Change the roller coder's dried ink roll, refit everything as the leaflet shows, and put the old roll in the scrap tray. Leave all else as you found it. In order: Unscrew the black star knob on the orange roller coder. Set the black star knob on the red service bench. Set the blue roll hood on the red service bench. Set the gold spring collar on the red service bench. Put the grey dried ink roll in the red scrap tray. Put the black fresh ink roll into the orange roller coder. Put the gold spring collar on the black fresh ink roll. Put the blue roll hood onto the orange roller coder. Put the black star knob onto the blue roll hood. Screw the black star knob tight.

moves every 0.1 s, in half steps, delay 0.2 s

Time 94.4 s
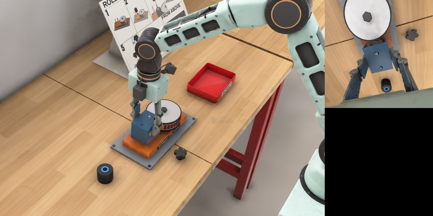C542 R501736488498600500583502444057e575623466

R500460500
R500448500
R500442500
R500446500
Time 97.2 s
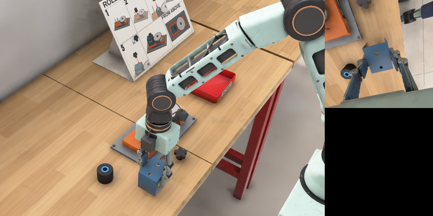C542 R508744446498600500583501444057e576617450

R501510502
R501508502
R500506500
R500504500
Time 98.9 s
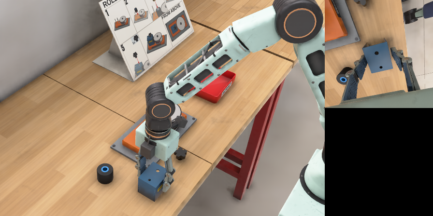C542 R508748446498600500583501444076e574619451

hold
R500484500
R500468500
R500454500
R501452502500500500495
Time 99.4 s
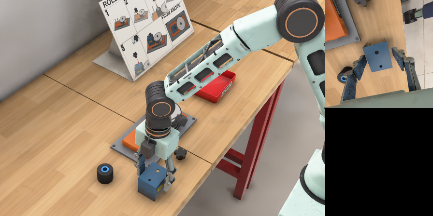C542 R508744446498600500583501444076e576617450

R498458511
R497466522500500500489
R495462536
R493454548499500498494
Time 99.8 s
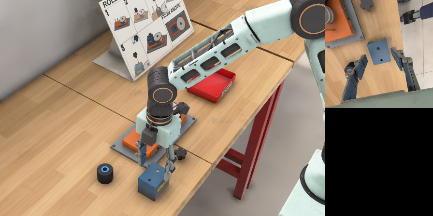C542 R507734449498600500583502444065e581614450

R491460562
R492478569500500500495
R494488572
R496492574502500499494
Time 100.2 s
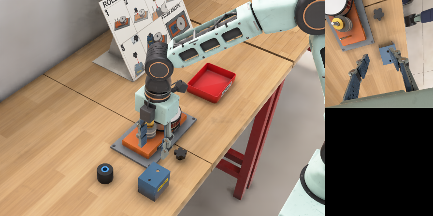C542 R506727461498600499583501444055e583614453

R492492576
R491494574500500500497
R491494574
R494498572
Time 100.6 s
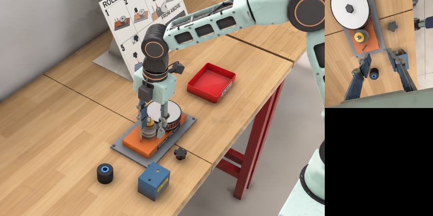C542 R504725478498600499583501444046e582617459

R495516559
R495536544
R497544525
R500538513
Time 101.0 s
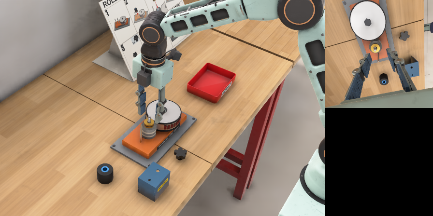C542 R503728491499600499583500444046e579621465

R501528504
R500518503
R500514500
R502512499
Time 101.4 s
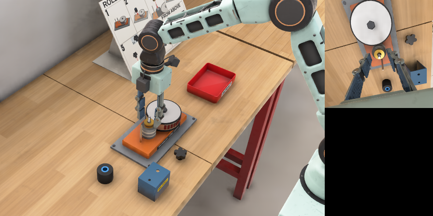C542 R503735492498600499583501444046e576623467

R500510497
R499508498
hold
hold
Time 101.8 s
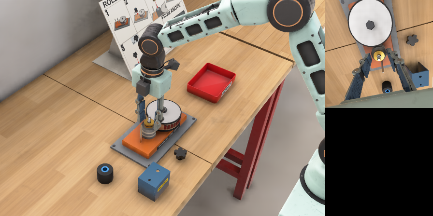C542 R503737492498600499583501444046e576624468

R500500500
hold
R500500500500500500490
hold
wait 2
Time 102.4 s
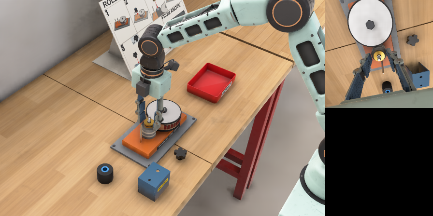C542 R503737492498600500583501444036e576624468

R500500500500500500464
hold
hold
hold
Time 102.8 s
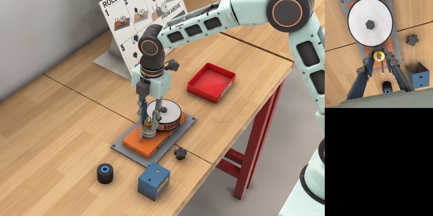C542 R503737492498600499583501444028e576624468

hold
hold
R500494500
R500490500
R500482500
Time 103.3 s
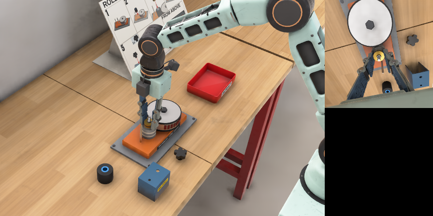C542 R503737492498600499583501444028e576624468

R500476500
R500482500
R500484500
R500480500
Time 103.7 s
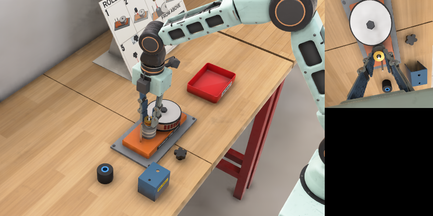C542 R503734492498600500583501444028e577622467

R500478500
R500478500
R502478499
R508480494
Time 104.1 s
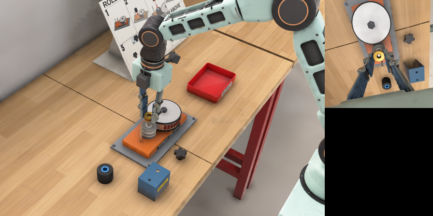C542 R503729492498600500583501444028e578621466

R516484485
R526492468
R532500453
R536506445
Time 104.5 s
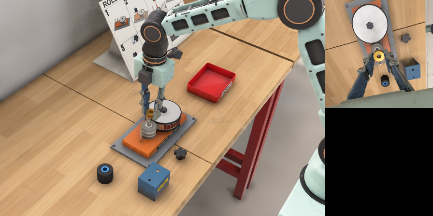C542 R506726490498600500583501444028e582618463

R536512445
R530522447
R526530448
R521536449
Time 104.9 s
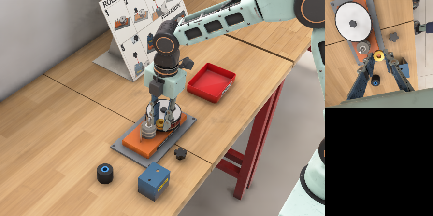C542 R514729477498600500583502444028e587613457

R517538450
R513542455
R512548463
R507554477
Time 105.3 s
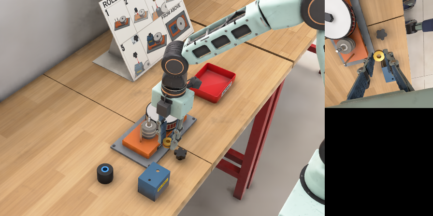C542 R518736467498600500583501444028e586613454

R503560490
R502552499
R500538500
R500522500
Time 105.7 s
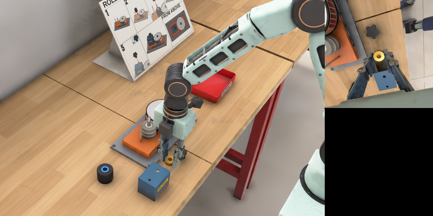C542 R519748463499600499583501444028e580616456

R500514500
R500510500
R501508502
R501506502
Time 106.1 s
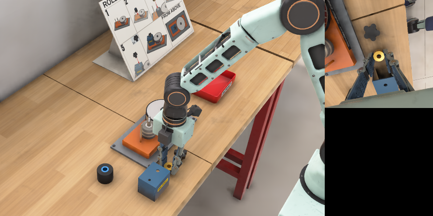C542 R519754463498600499583501444028e578618457

R500506500
hold
hold
hold
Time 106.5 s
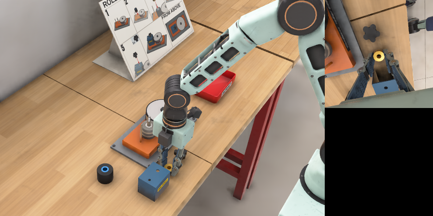C542 R519755463498600499583501444028e577619458

R500500500500500500514
R500500500500500500505
hold
hold
